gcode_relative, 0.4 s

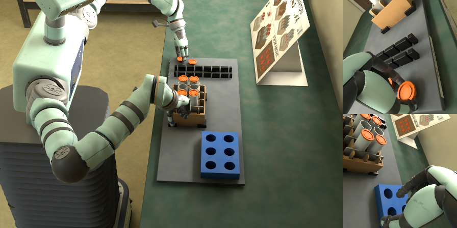R 483 -213 174, 0 -1 -100, 71 70 0, 23, tips 13 15 105, 12 64 105, 5 37 62. L 461 295 27, 1 -2 -100, -50 87 -2, 18, tips 12 -18 105, 12 -60 106, 5 -37 62. Base. Camera 544 -1227 1146, -6 73 -68, 100 7 -2

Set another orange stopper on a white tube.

T1 G91 G1 X0.0 Y0.0 Z0.0 A0.0 B0.0 C0.0 S23.1
T2 G91 G1 X0.3 Y-0.2 Z8.4 A0.0 B0.0 C0.0 S1.7
T2 M100 (thumb) 1.0 -3.4 -1.8
T2 M100 (index) 0.8 3.0 -1.7
T2 M100 (middle) 0.0 0.0 -3.1
